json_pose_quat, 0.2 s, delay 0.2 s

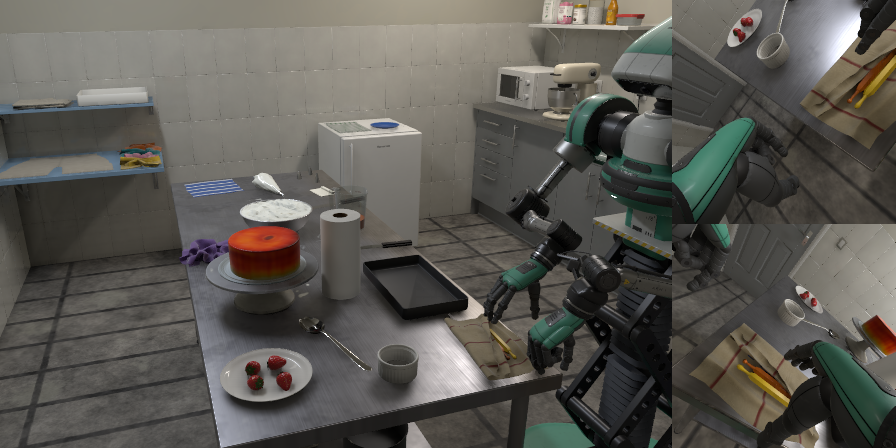R 443 76 915, 12 1 -99, 99 3 12, 96, tips 15 -12 123, 21 105 124, 4 104 125, -12 105 122, -28 99 105. L 490 282 916, -19 8 -98, -92 33 21, 17, tips 15 -25 124, 15 -69 125, 6 -44 74, -10 -40 66, -21 -39 60. Base. Camera 1200 1125 1594, -28 -90 -34, -95 30 -1
{"right": {"position": [0.443, 0.076, 0.915], "rotation": [0.041, 0.697, 0.715, 0.045], "gripper": 0.096, "thumb": [0.015, -0.012, 0.123], "index": [0.021, 0.105, 0.124], "middle": [0.004, 0.104, 0.125], "ring": [-0.012, 0.105, 0.122], "little": [-0.028, 0.099, 0.105]}, "left": {"position": [0.490, 0.282, 0.916], "rotation": [0.058, 0.571, -0.814, -0.087], "gripper": 0.017, "thumb": [0.015, -0.025, 0.124], "index": [0.015, -0.069, 0.125], "middle": [0.006, -0.044, 0.074], "ring": [-0.010, -0.040, 0.066], "little": [-0.021, -0.039, 0.060]}, "base": [0.000, 0.000, 0.000]}

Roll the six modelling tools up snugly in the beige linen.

{"right": {"position": [0.442, 0.075, 0.911], "gripper": 0.092, "thumb": [0.015, -0.006, 0.124], "index": [0.021, 0.099, 0.125], "middle": [0.004, 0.100, 0.125], "ring": [-0.012, 0.102, 0.122], "little": [-0.028, 0.096, 0.107]}, "left": {"position": [0.490, 0.281, 0.917]}}
